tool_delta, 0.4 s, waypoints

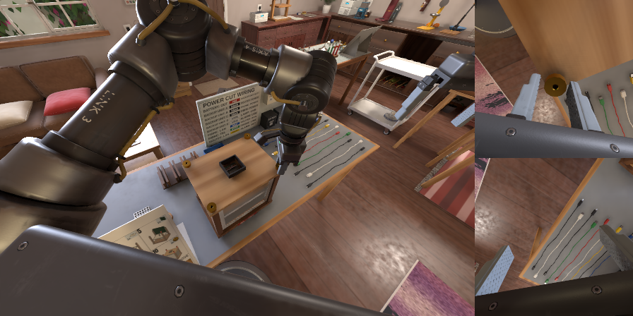R 449 221 309, 0 100 0, -98 0 21, 110. L 141 414 313, 0 100 0, 8 0 100, 35. Base. Head 12 50. Camera 1454, 0 77 64, 100 0 0

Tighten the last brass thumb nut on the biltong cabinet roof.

R500500500 L501499500500500523478 B500500500
